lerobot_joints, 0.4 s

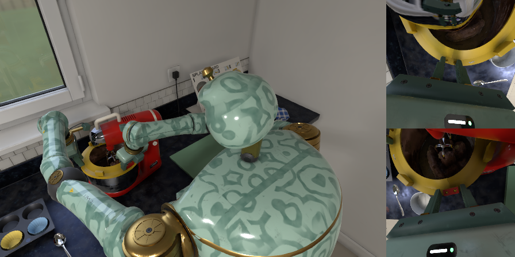R joints 77 -2 -79 80 85 -107 -80, 501 92 197, 40 8 -91, 20 -98 0, 46. L joints 83 19 -66 36 112 -106 -56, 637 234 196, 6 -19 -98, -97 23 -11, 26. Torso joints 460. Base. Camera -191 335 899, 62 -50 -61, -63 -78 0
{"right_j1.pos": 77.4, "right_j2.pos": -2.0, "right_j3.pos": -79.2, "right_j4.pos": 79.9, "right_j5.pos": 85.2, "right_j6.pos": -107.4, "right_j7.pos": -79.6, "right_grip.pos": 42, "left_j1.pos": 82.8, "left_j2.pos": 19.0, "left_j3.pos": -66.4, "left_j4.pos": 35.8, "left_j5.pos": 111.8, "left_j6.pos": -106.4, "left_j7.pos": -55.7, "left_grip.pos": 23, "t1.pos": 460.0, "forward.pos": 0.0, "left.pos": 0.0, "turn_left.pos": 0.0}

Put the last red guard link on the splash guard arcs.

{"right_j1.pos": 79.4, "right_j2.pos": 0.2, "right_j3.pos": -79.3, "right_j4.pos": 86.7, "right_j5.pos": 89.9, "right_j6.pos": -111.9, "right_j7.pos": -73.5, "right_grip.pos": 44, "left_j1.pos": 81.9, "left_j2.pos": 22.2, "left_j3.pos": -66.7, "left_j4.pos": 42.0, "left_j5.pos": 112.2, "left_j6.pos": -106.6, "left_j7.pos": -50.0, "left_grip.pos": 23, "t1.pos": 460.0, "forward.pos": 0.0, "left.pos": 0.1, "turn_left.pos": 0.0}
